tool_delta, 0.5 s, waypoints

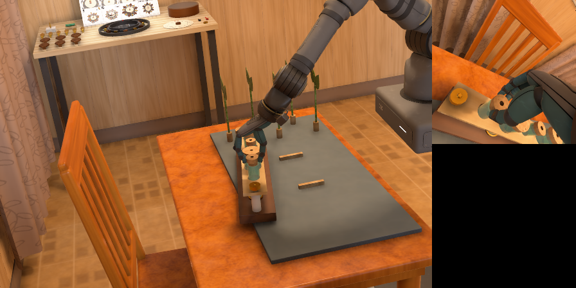R 13 691 1339, 1 100 -6, -97 3 26, 24, tips 13 21 105, 18 58 106, 3 58 105. Base. Camera 845, -5 43 90, 99 11 0

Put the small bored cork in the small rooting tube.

R500500506500500500485t500510498i500494498m500497499 B500500500
